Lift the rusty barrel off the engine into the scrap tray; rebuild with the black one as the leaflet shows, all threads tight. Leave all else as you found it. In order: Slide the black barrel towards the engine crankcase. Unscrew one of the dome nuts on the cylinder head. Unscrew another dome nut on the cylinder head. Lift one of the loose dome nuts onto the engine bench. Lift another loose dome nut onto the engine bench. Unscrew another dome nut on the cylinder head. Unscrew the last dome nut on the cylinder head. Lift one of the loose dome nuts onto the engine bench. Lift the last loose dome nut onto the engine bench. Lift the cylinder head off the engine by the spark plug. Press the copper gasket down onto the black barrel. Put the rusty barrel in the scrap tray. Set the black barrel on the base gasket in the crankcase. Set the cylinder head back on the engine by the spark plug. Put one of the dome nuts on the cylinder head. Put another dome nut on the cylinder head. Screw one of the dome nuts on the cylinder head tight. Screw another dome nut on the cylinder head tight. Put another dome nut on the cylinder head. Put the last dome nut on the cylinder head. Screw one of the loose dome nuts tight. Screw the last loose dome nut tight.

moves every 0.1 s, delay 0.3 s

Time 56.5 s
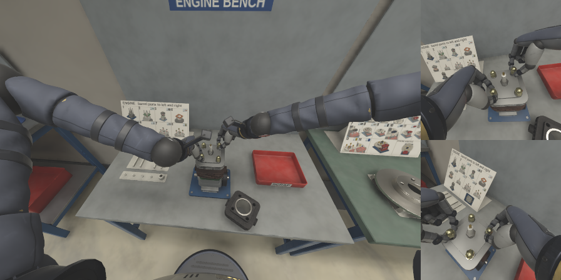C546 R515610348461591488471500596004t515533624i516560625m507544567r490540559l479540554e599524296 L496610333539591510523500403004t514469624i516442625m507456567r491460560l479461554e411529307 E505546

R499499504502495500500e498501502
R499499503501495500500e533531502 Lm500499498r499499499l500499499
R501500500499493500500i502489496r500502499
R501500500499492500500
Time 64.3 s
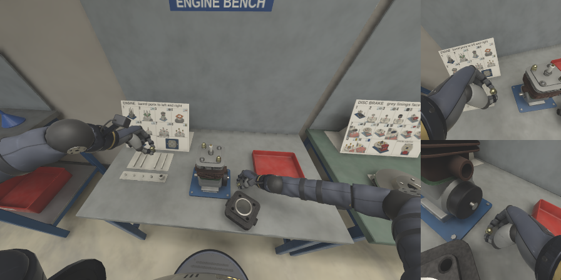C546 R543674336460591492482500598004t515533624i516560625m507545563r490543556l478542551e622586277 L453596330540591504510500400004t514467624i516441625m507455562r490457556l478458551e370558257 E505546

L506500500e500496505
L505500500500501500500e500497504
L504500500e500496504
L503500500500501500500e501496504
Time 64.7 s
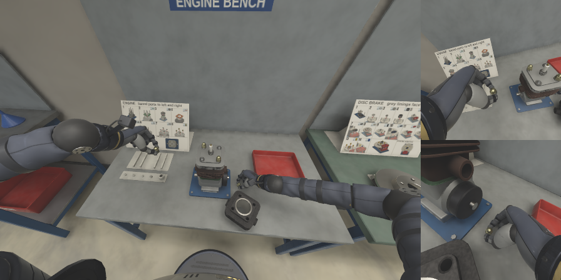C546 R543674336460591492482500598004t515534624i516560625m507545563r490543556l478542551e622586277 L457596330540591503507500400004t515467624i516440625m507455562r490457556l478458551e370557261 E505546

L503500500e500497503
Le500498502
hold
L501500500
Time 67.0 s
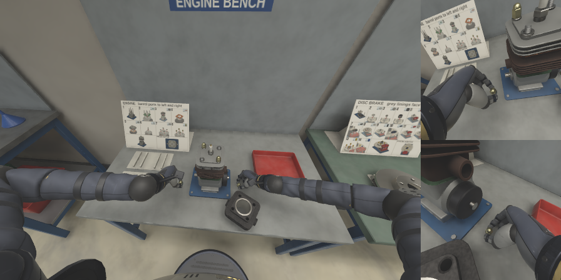C546 R543674336460591492482500598004t516533624i516560625m507545563r490543556l478542551e622586276 L474644320533594503517497401004t515467624i516440625m507455562r490457556l478458551e385576284 E505546

L516531483502500497500e516527498
L510530490501500498500e512520497
L504527495e508514497
Rt499512496i503485495 L501523499e506510497
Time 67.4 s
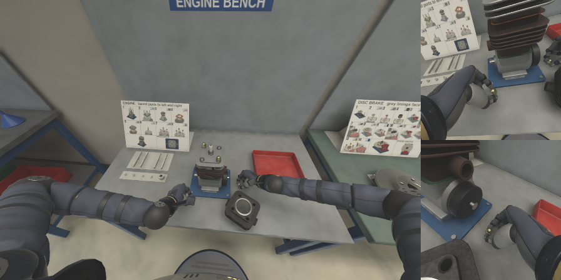C546 R543674336460591492482500598004t516534624i516560625m507545563r490543556l478542551e622586276 L485659309539592506517500402004t515467624i516440625m507455562r490457556l478458551e393591286 E505546

L500517501e504507498
L500512500e502504499
L500506500
hold
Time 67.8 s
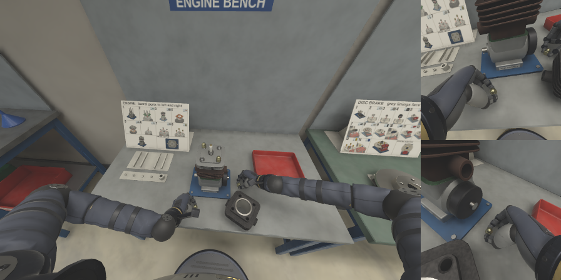C546 R543674336460591492482500598004t515534624i516560625m507545563r490543556l478542551e622586277 L487671306540591507517500402004t515467624i516440625m507455562r490457556l478458551e398599285 E505546

hold
Rt500506499i500493498 Lt500493498i501506498
Rt501500500i500499500 L500501501t499500500i500501500
R501503499500500500500t500498500i500501500 Lt500502500i500499500
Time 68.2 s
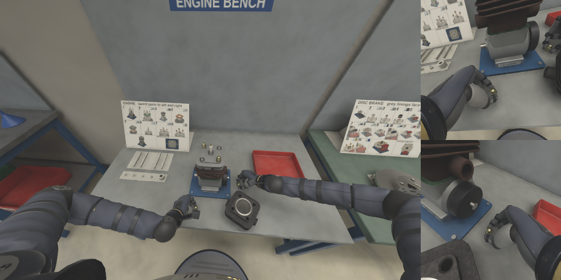C546 R543674336460591492482500598004t515533624i517560625m507545563r490543556l478542551e622586277 L487674306540591507517500402004t515467624i516440625m507455562r490457556l478458551e398600284 E505546

Rt500497500i501502500 Lt500503500i500498500
Rt499496500i500504500 Lt500504500i500497500
R500499499t499495500i500504500 L500499500t500505500i500496500m500500502r500501502l500501501
R499485499t499494501i500504500 L498484501t500506500i500496500m500501507r500500504l501502505
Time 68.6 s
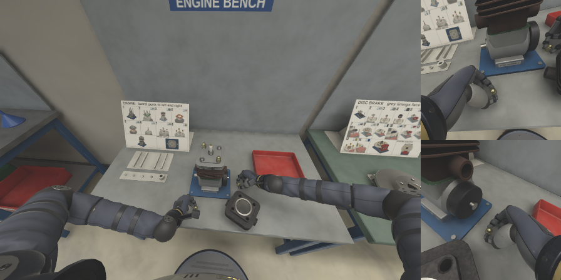C546 R543674336460591492482500598005t516533624i517561626m507545563r490543556l478542551e622586276 L487674306540591507517500402006t515468624i515439626m507455562r490457556l478458551e398600284 E505546

R496467500500501500500m500500501r500499501l500500501 L495468505500501500500m500501505r500501504l500501503
R490455498500507500500t500499500i499501500m500499505r500498504l500499504e509482499 L487461514500505500500t500501500m500502505r500502506l501502505e479468503
R485450496500512500500i498501500m500499506l500499503e506488498 L479461521500510500500m499500505r500502505l500501504e471455499
R482449496500514500500m500500506r500498506l501498505e502491501 L475461525500511500500m499500505r500501504e469451493
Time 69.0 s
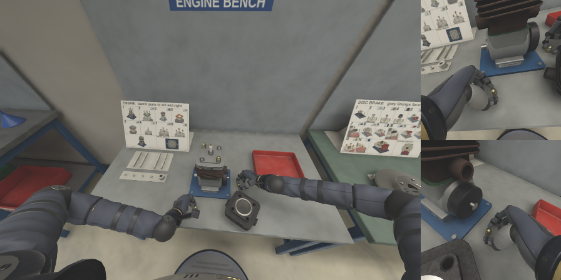C546 R543669335460591493482500598013t515528624i517566626m507545563r490543556l478542551e624582276 L487669306540591507517500401013t515473624i516434625m507456567r490458559l478460554e395596284 E505546

R481450496500514500500m499500506r500500504l500500503e498492507 L475461527500511500500t500499500m499499504l500500502
R480450495500514500500m499500505r500500504l500500503e494492512 L478460527500512500500r500500502
R481450495499514500500m500499503r500500503l500500502e490491517 L483459527500512500500l501500501
R481451496499513500500m500500502e485489522 L491458528500512500500m500500501
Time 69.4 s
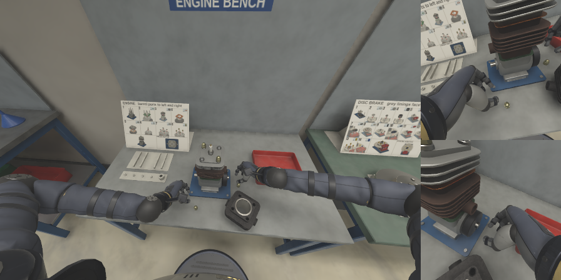C546 R537650335459591499497500600013t515527624i516567626m507544569r490541560l478540555e626579276 L479654315541591502506500400014t515474624i516433625m506457572r490460564l478461558e386581283 E505546

R481451496500513500500r500500502e481488525 L499456528499512500500
R480450496500514500500r500500501l501500501e476485529 L509456527499512500500
R480451496499514500500e471483531 L519458524500511500500
R480451496499515499500e465480533 L527461521500511500500
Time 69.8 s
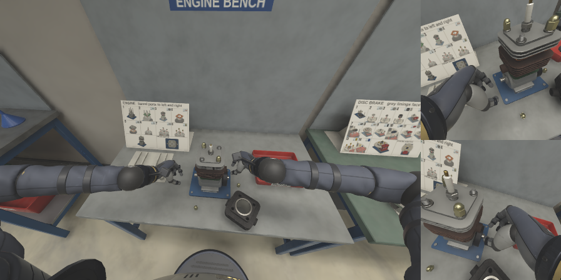C546 R529628333460591507519500598013t515527624i515567626m506543573r490541565l478540558e622575283 L472636327540591495488500401013t515473624i516433625m506457574r490460566l479461559e378563279 E505546

R481457496499515499500l500499501e463482530 L532464519500510500500
R486483497500510500500e474494518 L535465519500510500500
R492509499e489506506 L536466518500510500500
R498514500 L538469518500510500500e529485526
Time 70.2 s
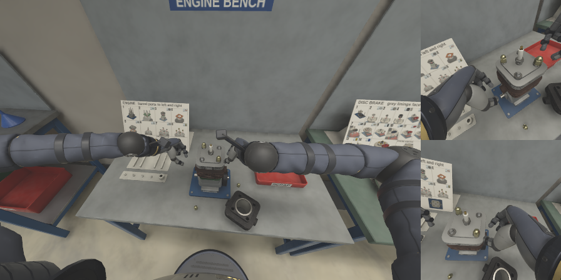C546 R521605331462591516540500592013t515527624i515567626m506544574r490541566l479540559e609567296 L479617337539591488470500404013t515473624i516433625m506457574r490460566l479461559e383551286 E505546

L536475517500509500500
R500501500 L523496511500506500500
L509515505
L501515501
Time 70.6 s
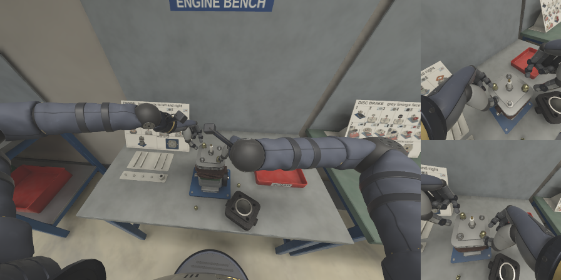C546 R517604330464591520548500588013t515527624i515567626m506544574r490541566l479539560e602568300 L495602346537591482456500410013t515473624i516433625m506457574r490460566l479461559e395542299 E505546

hold
L499501499
hold
hold
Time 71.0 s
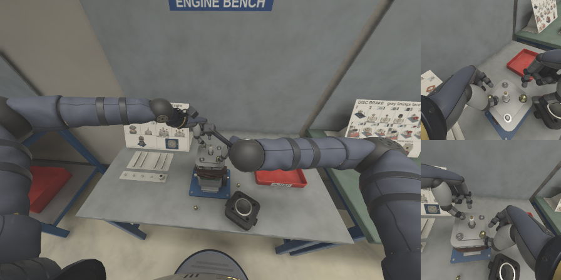C546 R517604330464591520548500588013t515527624i515567626m506544574r490541566l479539560e602568300 L501604349535591480451500413013t515473624i516433625m506457574r490460566l479461559e401543304 E505546

L500500500
R499504500 L500504500
R500512500 L500511500
R500516500 L500516500
